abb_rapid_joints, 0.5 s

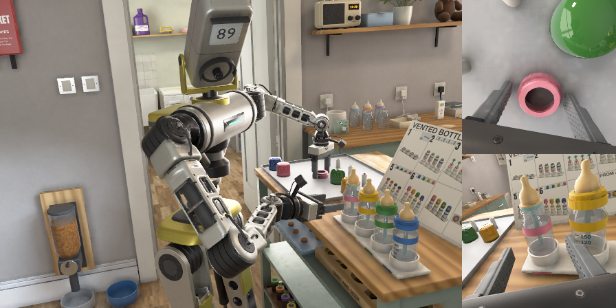R joints 44 18 -99 113 -40 -45 -95, 329 162 93, 56 82 -14, 82 -57 0, 70. L joints 94 118 -117 98 -96 67 -36, 168 598 20, 0 0 -100, -30 -95 0, 72. Torso joints 486. Base. Camera 647 -977 598, -47 83 -28, 88 48 -6
T_ROB_R: MoveAbsJ [44.0,17.6,-99.4,112.6,-40.4,-44.6,-94.6], vmax, fine, tool0;
T_ROB_R: g_MoveTo 70.3;
T_ROB_L: MoveAbsJ [93.6,118.4,-116.6,98.1,-95.6,67.1,-36.4], vmax, fine, tool0;
T_ROB_L: g_MoveTo 71.9;
Set_torso [485.6];
Set_base [0.0,0.0,0.0];

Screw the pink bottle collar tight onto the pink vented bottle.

T_ROB_L: MoveAbsJ [93.1,118.8,-114.8,98.7,-95.4,68.5,-36.4], vmax, fine, tool0;
T_ROB_L: g_MoveTo 45.9;
Set_base [-0.1,0.0,0.0];
